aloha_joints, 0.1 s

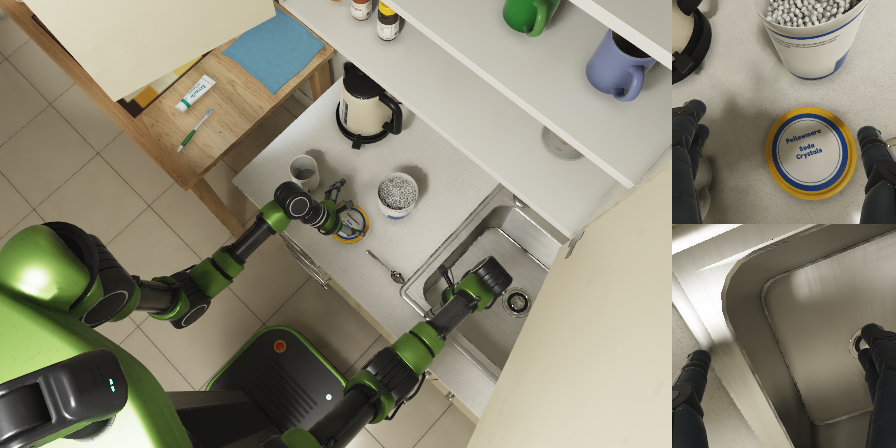R joints 3 33 47 11 -116 12, 599 -223 33, 7 5 -100, 97 -25 6, 126, tips 0 -75 146, 12 74 147, -12 74 147. L joints -3 1 96 35 -78 52, 588 139 85, 64 -1 -77, -35 -89 -28, 126, tips 0 75 145, 12 -74 147, -12 -74 147. Torso joints 816. Camera 289 -221 1489, 16 24 -96, 70 -71 -6
[-0.045, 0.011, 1.681, 0.617, -1.369, 0.900, 1.00, 0.000, 0.075, 0.145, 0.012, -0.074, 0.147, -0.012, -0.074, 0.147, 0.053, 0.579, 0.828, 0.189, -2.017, 0.207, 1.00, 0.000, -0.075, 0.146, 0.012, 0.074, 0.147, -0.012, 0.074, 0.147, 0.816]

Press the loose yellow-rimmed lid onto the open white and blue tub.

[-0.046, -0.074, 1.720, 0.710, -1.192, 0.993, 1.00, 0.000, 0.075, 0.145, 0.012, -0.074, 0.147, -0.012, -0.074, 0.147, 0.053, 0.579, 0.827, 0.188, -2.017, 0.207, 1.00, 0.000, -0.075, 0.146, 0.012, 0.074, 0.147, -0.012, 0.074, 0.147, 0.816]
